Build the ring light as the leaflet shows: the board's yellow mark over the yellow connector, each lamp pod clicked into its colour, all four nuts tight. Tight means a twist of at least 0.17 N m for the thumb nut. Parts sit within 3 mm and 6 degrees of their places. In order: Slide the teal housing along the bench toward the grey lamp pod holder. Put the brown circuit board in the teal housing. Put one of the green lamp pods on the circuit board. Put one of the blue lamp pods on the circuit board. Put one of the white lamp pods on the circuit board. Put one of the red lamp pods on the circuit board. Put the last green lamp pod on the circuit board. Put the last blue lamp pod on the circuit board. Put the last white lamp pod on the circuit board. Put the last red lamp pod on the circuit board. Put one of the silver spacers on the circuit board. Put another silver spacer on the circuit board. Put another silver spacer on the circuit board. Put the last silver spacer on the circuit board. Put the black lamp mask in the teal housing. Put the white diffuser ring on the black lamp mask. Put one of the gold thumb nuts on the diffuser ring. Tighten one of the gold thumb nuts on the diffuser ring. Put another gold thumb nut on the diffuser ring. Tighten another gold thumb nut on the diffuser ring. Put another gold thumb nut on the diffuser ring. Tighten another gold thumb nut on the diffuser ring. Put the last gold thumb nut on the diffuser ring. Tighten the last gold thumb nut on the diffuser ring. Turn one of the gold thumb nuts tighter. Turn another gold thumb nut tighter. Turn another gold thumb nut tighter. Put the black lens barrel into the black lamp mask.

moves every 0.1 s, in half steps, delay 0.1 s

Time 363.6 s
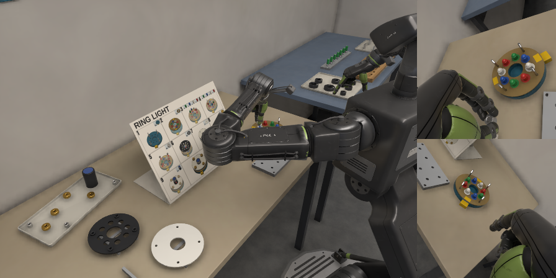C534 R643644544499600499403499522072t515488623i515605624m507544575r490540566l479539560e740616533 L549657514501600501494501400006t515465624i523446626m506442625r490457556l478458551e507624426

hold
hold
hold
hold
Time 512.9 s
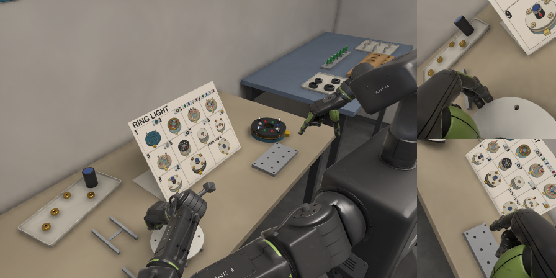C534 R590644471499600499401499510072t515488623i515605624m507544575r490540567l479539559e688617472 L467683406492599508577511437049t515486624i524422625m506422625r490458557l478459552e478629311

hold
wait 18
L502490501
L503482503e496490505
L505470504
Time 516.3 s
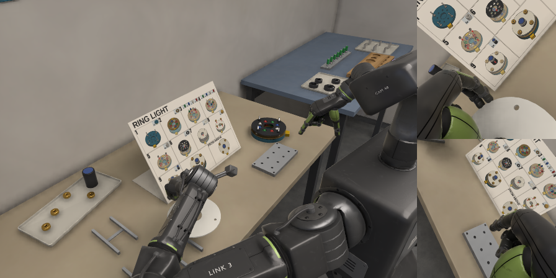C534 R590644471499600499401499510072t515488623i515605624m507544575r490540567l479539559e688617472 L484668418495599510547511412049t515486624i524422625m506422625r490458557l478459552e475628317

L542482524498532499500
L542482524500532500500
L542482527501530498500
L542484527501530498500
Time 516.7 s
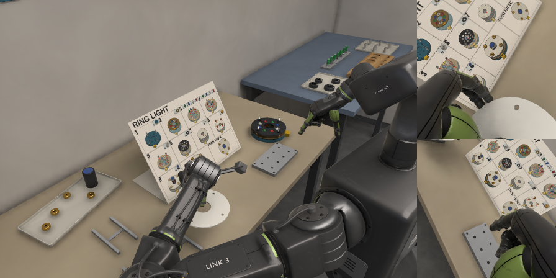C534 R590644471499600499401499510072t515488623i515605624m507544575r490540567l479539559e688617472 L494665423497599510524511403049t515486624i524422625m506422625r490458557l478459552e473629323

L539486525500530500500
L536488519500526500500
L529490516500520500500
L520492511500514500500
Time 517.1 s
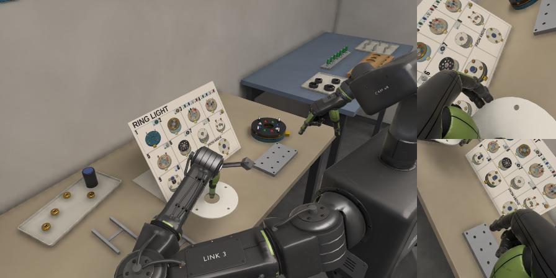C534 R590644471499600499401499510072t515488623i515605624m507544575r490540567l479539559e688617472 L503662429500599511502511401049t515486624i524422625m506422625r490458557l478459552e472630331

L512494505500508500500
L506496502501504498500
hold
hold
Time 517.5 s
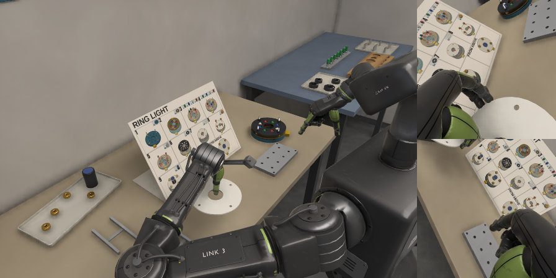C534 R590644471499600499401499510072t515488623i515605624m507544575r490540567l479539559e688617472 L506661431501599511495511401049t515486624i524422625m506422625r490458557l478459552e471630333

hold
hold
L500498497499500502500
L501500496
hold
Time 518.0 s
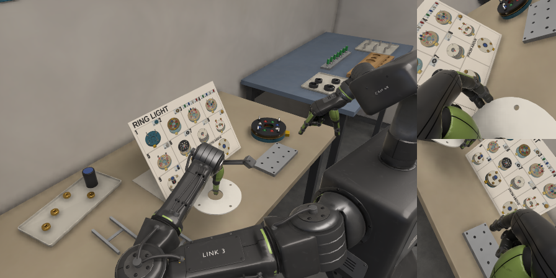C534 R590644471499600499401499510072t515488623i515605624m507544575r490540567l479539559e688617472 L506661431500599511494511401049t515486624i524422625m506422625r490458557l478459552e471630333

hold
hold
B501497499
B505491498
B510481496
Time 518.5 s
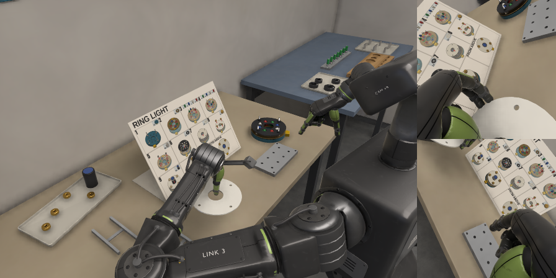C534 R590644471499600499401499510072t515488623i515605624m507544575r490540567l479539559e688617472 L506662431501599511494511401049t515486624i524422625m506422625r490458557l478459552e471630334

B515471493
B519461491
B522454489
B525449488
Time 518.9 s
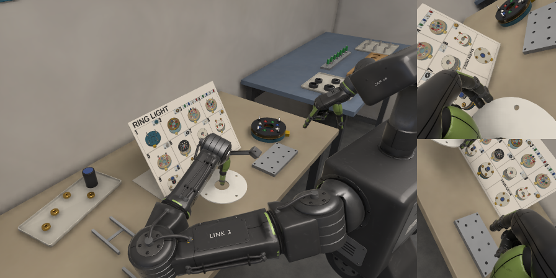C534 R598644483499600500401499512072t515488623i515605624m507544575r490540567l479539559e696617482 L512661444501599511492511401049t515486624i524422625m506422625r490458557l478459552e476630349

B527445487
B528442487
B529441486
B528443487
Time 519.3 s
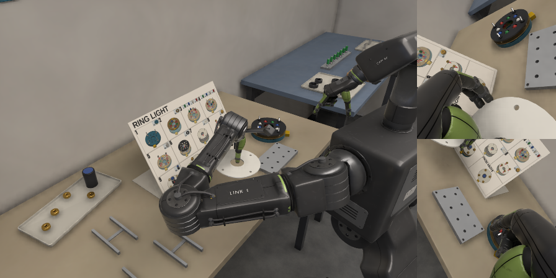C534 R614644508499600499401499516072t515488623i515605624m507544575r490540567l479539559e712617503 L527662472501599511489511401049t515486624i524422625m506422625r490458557l478459552e487630377

B526447487
B524451488
B521458490
B517466493
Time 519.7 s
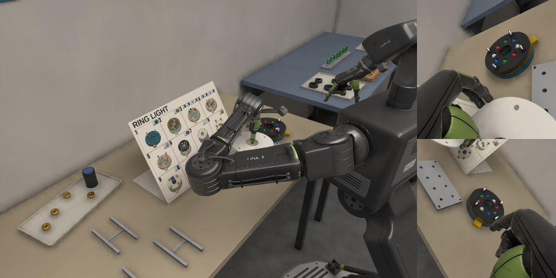C534 R631645532498600499402499520072t515488623i515605624m507544575r490540567l479539559e728617522 L543662499501599510485510402049t515486624i524422625m506422625r490458557l478459552e499630406

B512475494
B508484496
hold
hold
